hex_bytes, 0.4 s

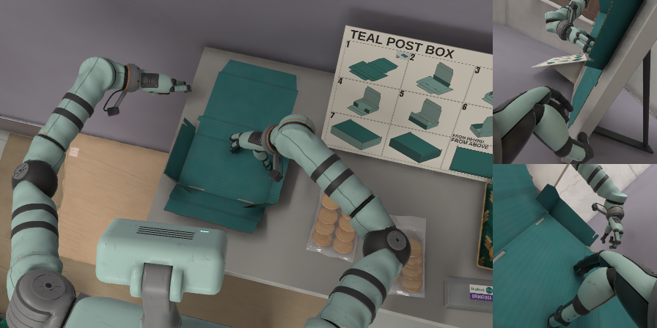R 3 1401 685, -1 100 1, -86 -1 51, 75, tips 12 -7 104, 17 83 105, 3 78 104. L -169 1396 858, 45 84 29, -89 42 17, 26, tips 13 -13 91, 13 -65 92, 5 -36 62. Base. Camera 1413, 0 90 43, 100 0 0

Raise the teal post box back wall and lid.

88EADB80A80C7F27CB0F97F88137F780C8118007FD82A80380480B802800800800B03800800800800800800800800800800800800
